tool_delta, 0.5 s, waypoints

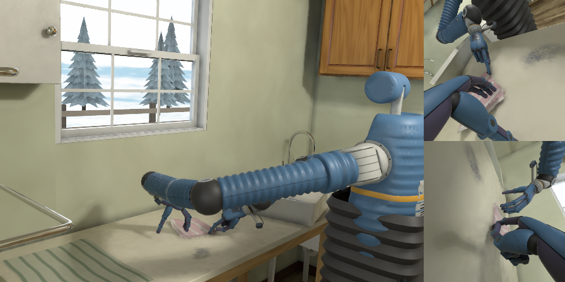R 101 691 1744, -20 87 45, -98 -16 -13, 0, tips 34 90 107, 30 117 142, 6 31 67, -9 29 61. L -134 664 1669, -2 100 0, -92 -2 -40, 110, tips 15 21 141, 23 -104 142, 6 -104 142, -11 -105 138. Camera 703, 1 16 99, 100 -5 0

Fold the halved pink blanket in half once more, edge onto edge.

R502499504500500500500t500500500i499501500m500500500r500500500 L501500500499500499506t499504498i500488497m500488498r499488497
